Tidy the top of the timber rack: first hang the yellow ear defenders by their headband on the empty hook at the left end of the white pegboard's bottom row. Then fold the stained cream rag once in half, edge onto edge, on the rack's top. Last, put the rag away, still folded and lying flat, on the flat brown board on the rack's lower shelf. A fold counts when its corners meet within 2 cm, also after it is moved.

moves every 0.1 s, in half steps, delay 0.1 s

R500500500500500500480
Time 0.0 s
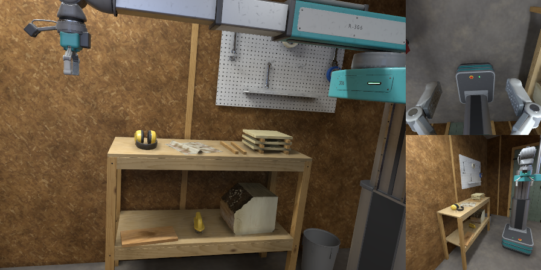C510 R419500430500600499479501598070e443451436

R502500514500498500500
R505500536500496500500
R508500566500492500500
R511500590500488500500
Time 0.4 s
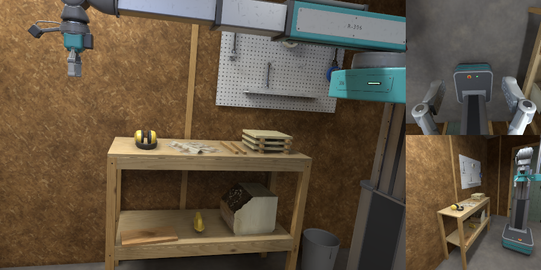C510 R420500436500600499477501597059e444451439

R513500605500488500500
R514500607500488500500
R514500607500486500500
R512500606500486500500
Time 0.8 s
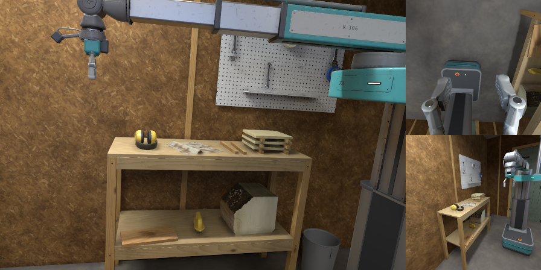C510 R422500459500600499468501595050e447451458

R512500606502488501500
R512500606502488501500
R514500607500488500500
R513500605501488498500
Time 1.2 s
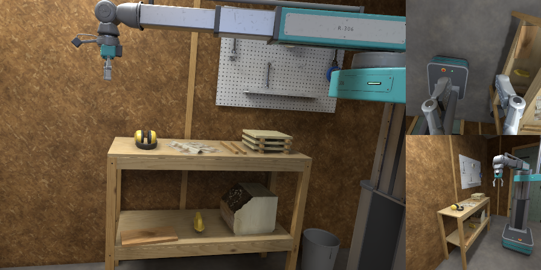C510 R425500482500600499459501591050e450451479

R513500605503488499500
R512500606502488501500
R512500606500488500500
R512500606500488500500
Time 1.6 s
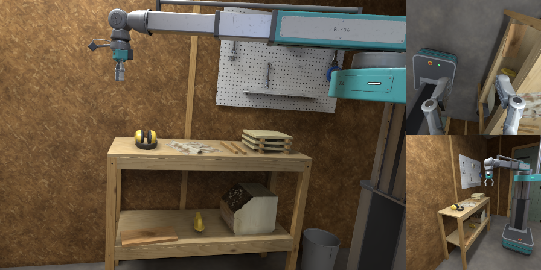C510 R428500506500600499450501587050e452451500

R513500605500488500500
R513500605502488501500
R514500607503488499500
R514500607501488498500
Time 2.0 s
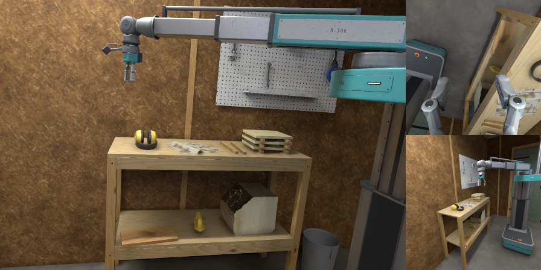C510 R431500529499600499442500582050e455451521

R512500606500488500500
R512500606500488500500
R513500605502486501500
R513500605502486501500
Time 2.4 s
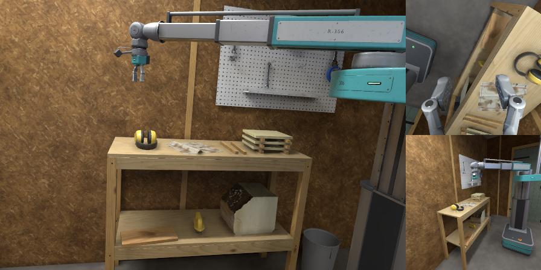C510 R434500553500600499435501576050e457451542

R512500606501488498500
R512500606501488498500
R512500606500486500500
R513500605500486500500
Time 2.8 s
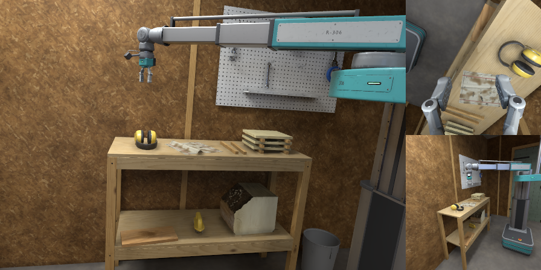C510 R436500576500600499427501569050e458451563

R513500605502486501500
R512500606502486501500
R512500606501484498500
R512500606501484498500
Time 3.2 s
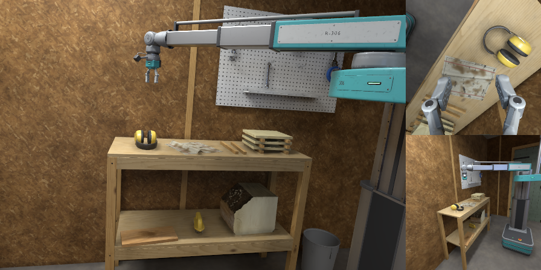C510 R439500599500600500420500560050e460451584

R511500592500488500500
R510500570500490500500
R507500541
R502500514502498501500
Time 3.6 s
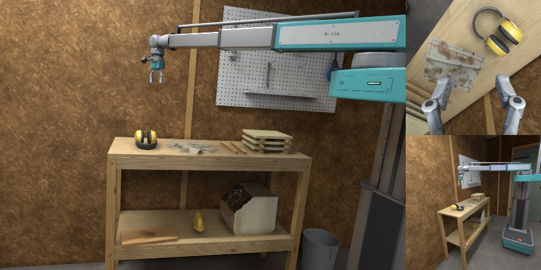C510 R441500618500600499415501553050e461451602

hold
hold
R500500500
R500502500
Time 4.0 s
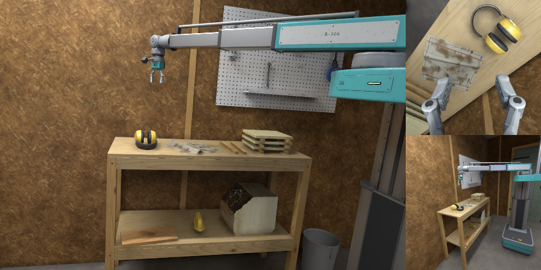C510 R441500618500600500415500552050e462451604

R500510500e500510500
R500518500e500520500
R500528500e500528500
R500538500e500536500
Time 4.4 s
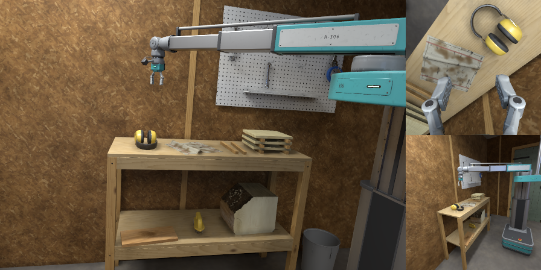C510 R441503618500600500415500552050e462453604

R500546500e500542500
R500554500e500544500
R500558500e500544500
R500554500e500544500
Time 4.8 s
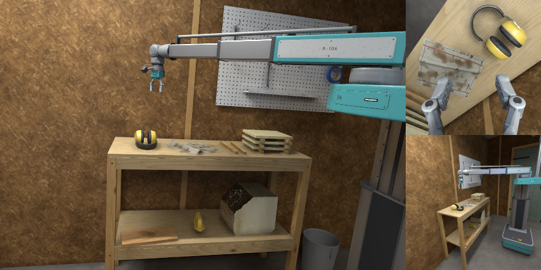C510 R441512618500600500415500552050e462462604

R500556500e500544500
R500556500e500544500
R500558500e500544500
R500558500e500544500
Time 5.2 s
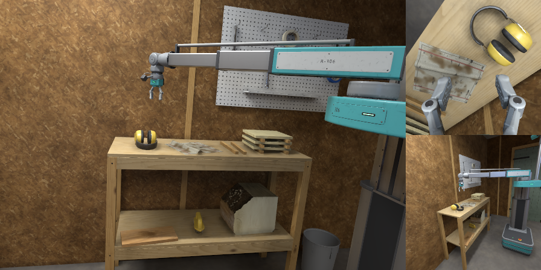C510 R441522618500600500415500552050e462472604

R500558500e500544500
R500556500e500544500
R500556500e500544500
R501556498e500544500
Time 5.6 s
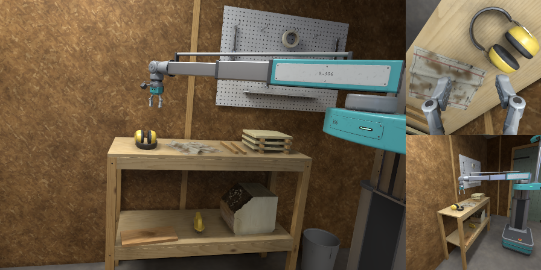C510 R441532618500600500415500552050e462482604

R501558498e500544500
R500556500e500544500
R500556500e499544502
R500556500e499544502
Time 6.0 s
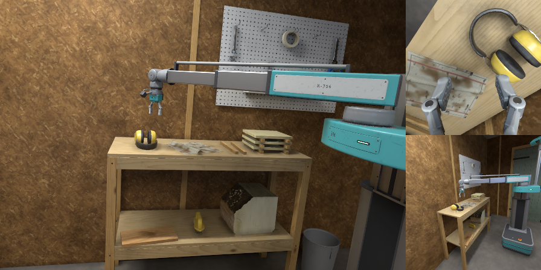C510 R441542618500600500415500552050e462492604

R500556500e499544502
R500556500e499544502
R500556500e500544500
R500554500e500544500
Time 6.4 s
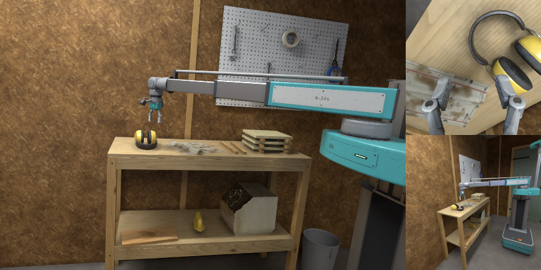C510 R441552618500600500415500552050e462502604

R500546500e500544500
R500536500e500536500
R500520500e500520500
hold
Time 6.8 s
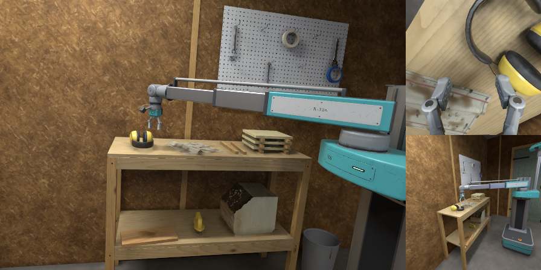C510 R441561618500600500415500552050e462512604

hold
hold
hold
R492500485500496500500
R481500466500494500500
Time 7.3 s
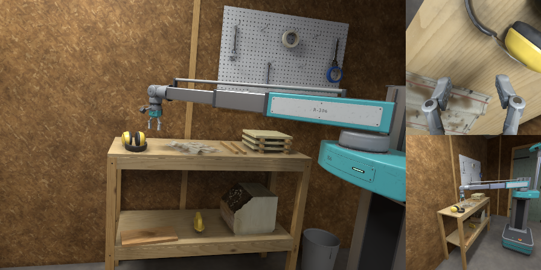C510 R441561618500600500415500552050e462512604

R470500447500490500500
R464500438500488500500
R467500444500488500500
R476500459500492500500
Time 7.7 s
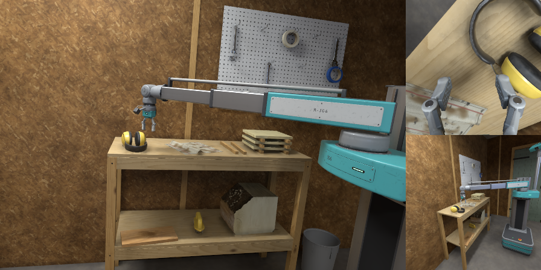C510 R434561606500600500411500545050e456512594

R488500479
hold
hold
hold
hold
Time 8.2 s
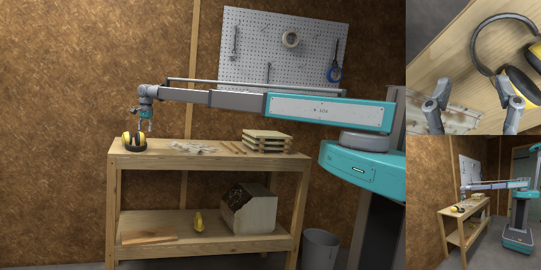C510 R432561602500600500410500543050e453512589

R500502500
R500510500e500510500
R500522500e500522500
R500536500e500534500
R500550500e500542500
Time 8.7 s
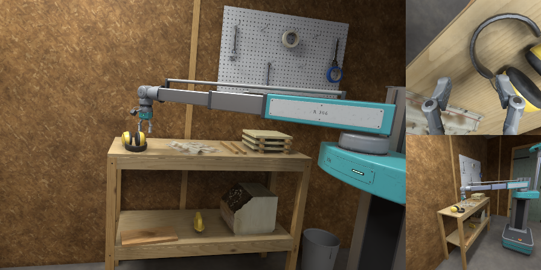C510 R432564602500600500410500543050e453515589

R500558500e500544500
R500558500e500544500
R502556501e500544500
R502556501e500544500
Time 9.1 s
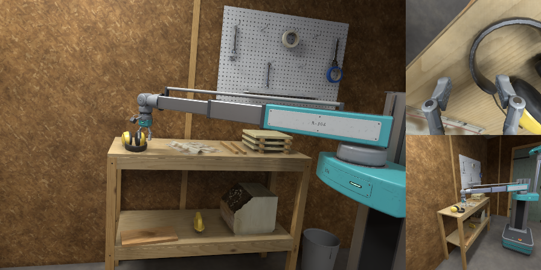C510 R432574602500600500410500543050e453525589

R500556500e500544500
R500552500e498544499
R500540500e500540500
hold
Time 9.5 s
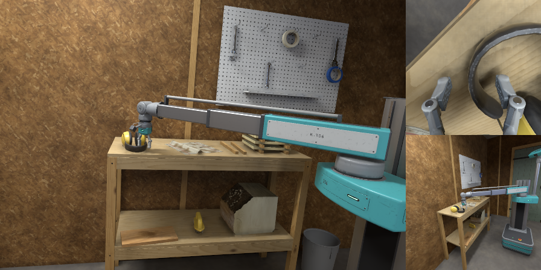C510 R432584602500600500410500543050e453535589

hold
hold
hold
hold
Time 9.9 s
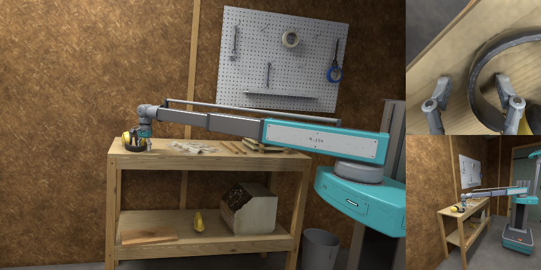C510 R432586602500600500410500543050e453537589

R500500500500498500460
R500500500500498500460
R500500500500500500460
R500500500500502500460
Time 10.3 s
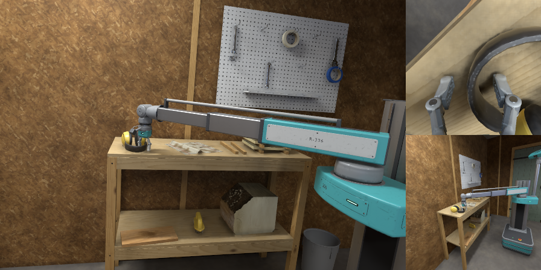C510 R432586602500600500409500542041e453537589

R500500500500500500463
hold
hold
hold
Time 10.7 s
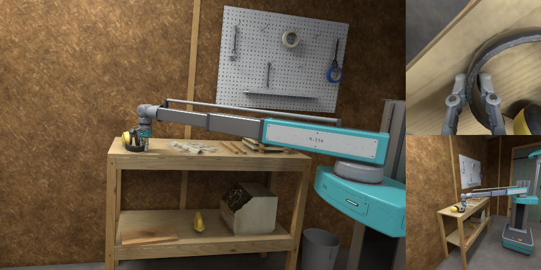C510 R432586602500600500409500542013e453537589

hold
hold
hold
hold
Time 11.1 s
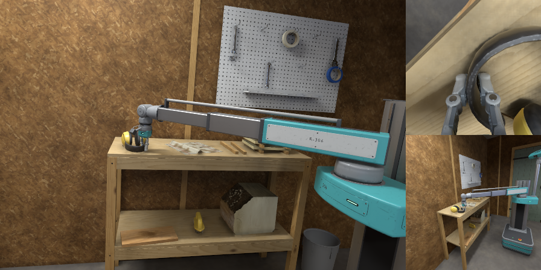C510 R432586602499600501409498542012e454537589

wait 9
R500496500
R500488500e495486502
R501478498e495478502
R501470498e497470501
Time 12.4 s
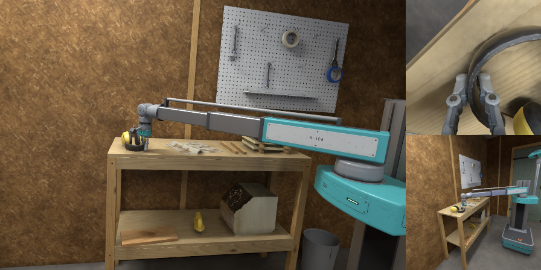C510 R432584602499600500409499542011e454536589

R500464500e497464501
R499458502e499460502
R500450500e501458498
R500444500e501456498
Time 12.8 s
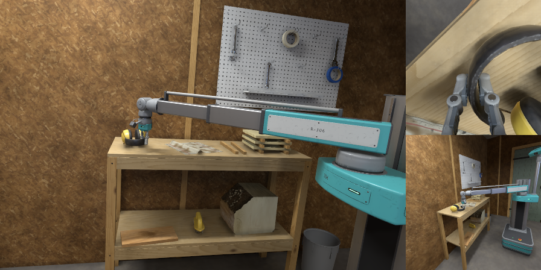C510 R432576602500600499409501542011e453529590

R500440500e501456498
R502440501e503456499
R502442501e503456499
R500440500e501456498
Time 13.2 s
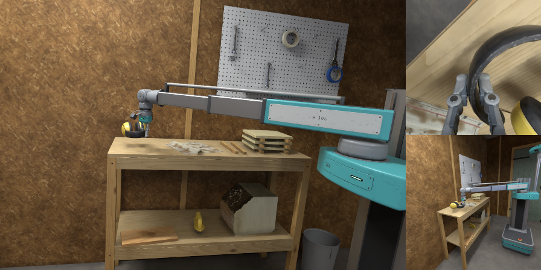C510 R432566602500600500409501542010e453519590

R500442500e501456498
R501442498e501456498
R501442498e501456498
R500442500e501456498
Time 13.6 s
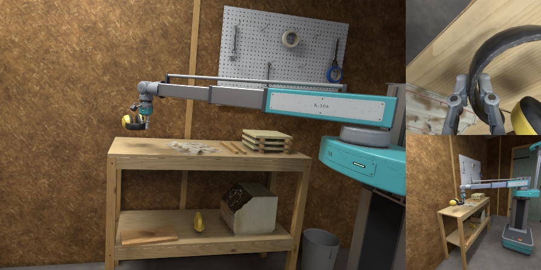C510 R432556602500600500409501542010e453508590

R500442500e501456498
R500442500e501456498
R500440500e501456498
R500440500e501456498
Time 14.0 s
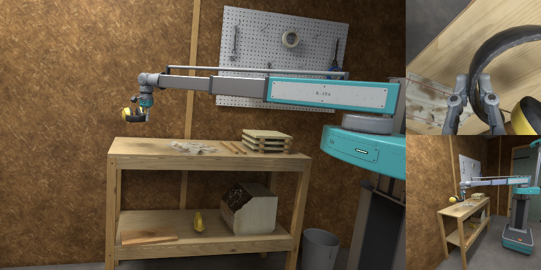C510 R432546602500600500409501542010e453499590

R502440501e503456499
R502440501e503456499
R500440500e501456498
R500440500e501456498
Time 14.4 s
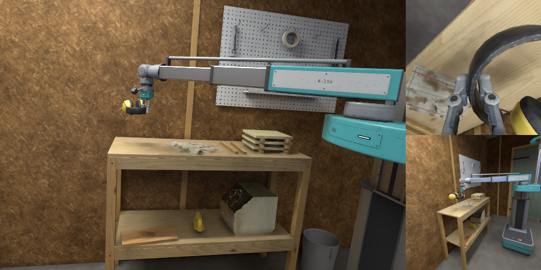C510 R432536602500600500409501542010e453489590

R500440500e501456498
R500440500e501456498
R501442498e501456498
R501442498e501456498
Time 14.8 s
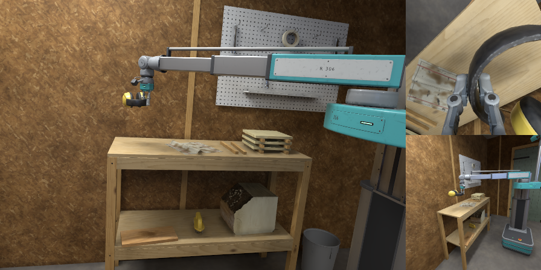C510 R432526602500600500409501542010e453478590

R502440501e501456498
R502442501e501456498
R500440500e501456498
R500440500e501456498
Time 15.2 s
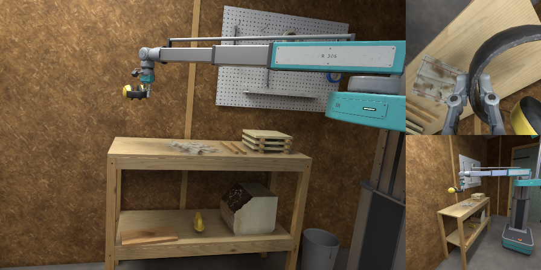C510 R432516602500600500409501542010e453469590

R500440500e501456498
R500442500e501456498
R500444500e501456498
R500450500e501456498
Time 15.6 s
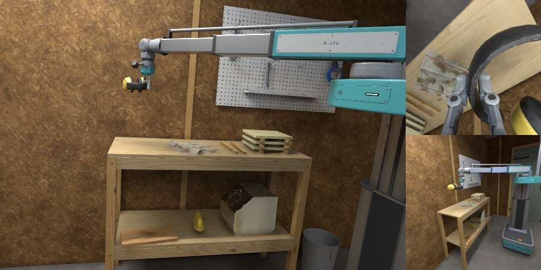C510 R432506602500600500409501542010e453458590

R503460499e503462499
R503472499e503474499
R500484500e501486498
hold
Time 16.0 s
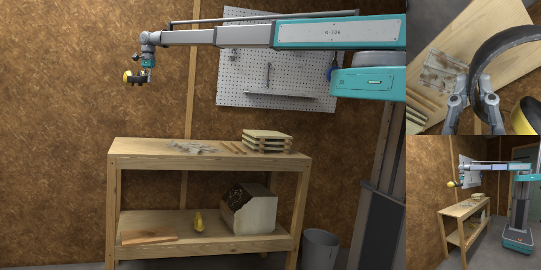C510 R432499602500600499409500542010e453450590

R500498500
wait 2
R507500504505508503500
R515500510510516503500
R523498516513524504500
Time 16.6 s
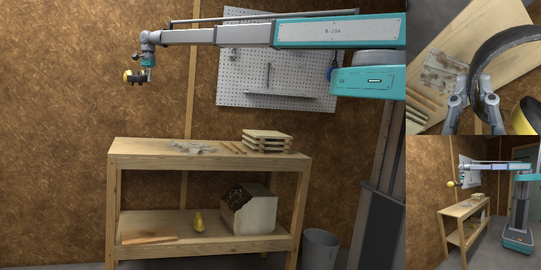C510 R432498603500600501410500544010e454449589

R529496519515530505500
R532496520517532506500
R532496520517532506500
R532494520516534508500
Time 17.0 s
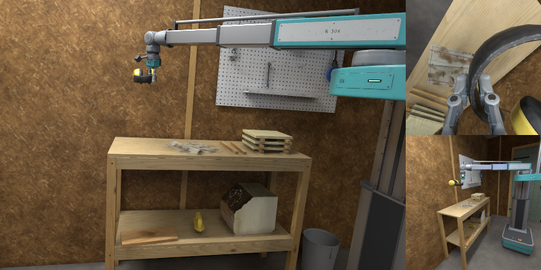C510 R438498607498599511422492562010e460449588

R531494522518534509500
R531492522518532509500
R532492520517530511500
R532490520517532511500
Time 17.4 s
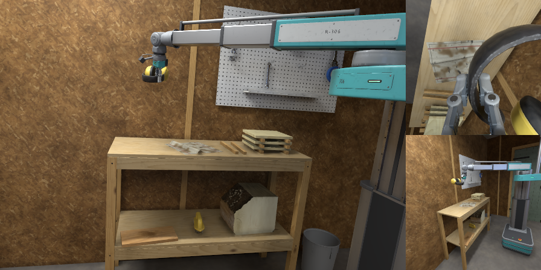C510 R445497612497597523441479578011e468450587

R534490521517532511500
R533488523516530512500
R533488523517530515500
R532486520517530515500
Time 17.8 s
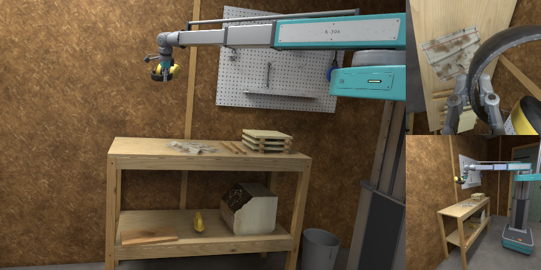C510 R452495616496593535464466587011e475450585

R532486520517530515500
R534484521517530515500
R535484524516528517500
R535484524516528517500
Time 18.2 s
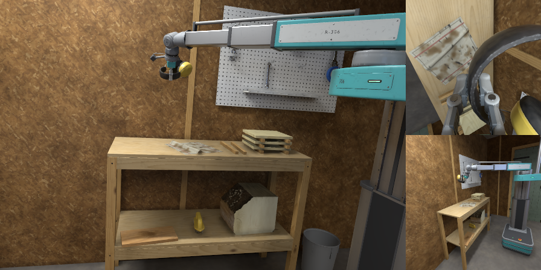C510 R460493621495588547490453587011e483450584

R534482521517528520500
R534482521517526520500
R534480521517526520500
R535480524516526521500
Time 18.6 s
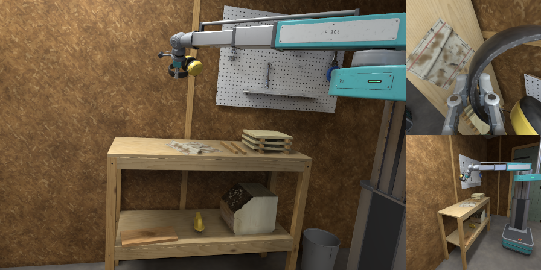C510 R467489626494581558516443581011e491450583

R535480524516526521500
R536478522516524521500
R536478522515524523500
R536478522516522526500
